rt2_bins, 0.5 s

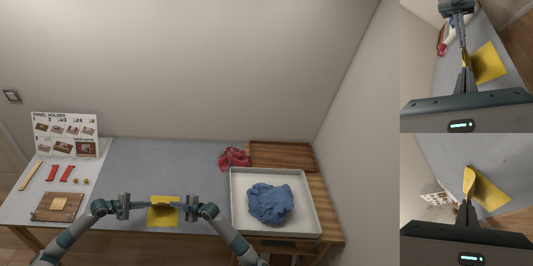R 639 -61 98, 40 77 -50, -77 -1 -64, 3. L 630 66 101, 42 -76 -50, -77 -1 -64, 3. Base. Camera -75 -227 1349, 71 3 -70, 5 -100 2

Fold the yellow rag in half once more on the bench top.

0 101 129 102 128 109 130 255 101 126 100 128 108 128 255 128 128 128
